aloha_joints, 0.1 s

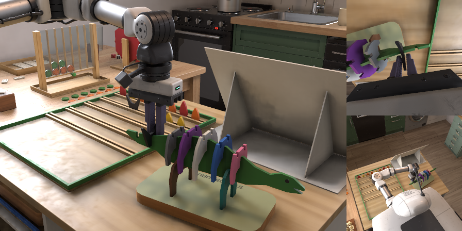R joints -11 96 93 113 85 85 73, 558 -326 135, 0 0 -100, -9 100 0, 13. Torso joints 649. Base. Camera -56 -838 487, 74 56 -37, 60 -80 0
[-0.186, 1.682, 1.622, 1.972, 1.484, 1.484, 1.270, 0.12, 0.649, 0.000, 0.000, 0.000]

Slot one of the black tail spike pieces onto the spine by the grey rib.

[-0.186, 1.683, 1.621, 1.972, 1.484, 1.484, 1.270, 0.19, 0.649, 0.000, 0.000, 0.000]
